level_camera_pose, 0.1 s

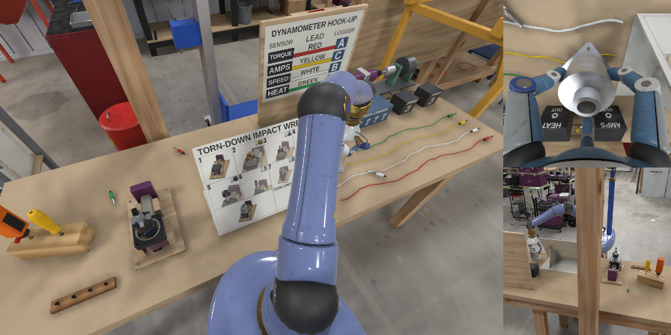R 320 642 610, 0 100 0, -99 0 11, 68, tips 0 -42 146, 36 21 146, -36 22 146. Base. Camera 732, 0 77 64, 100 0 0
R580660402500600500401500511068t500500500i500500500m500500500 B500500500

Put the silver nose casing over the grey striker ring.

R581654399500600500401500512053t500528491i466480485m534479485
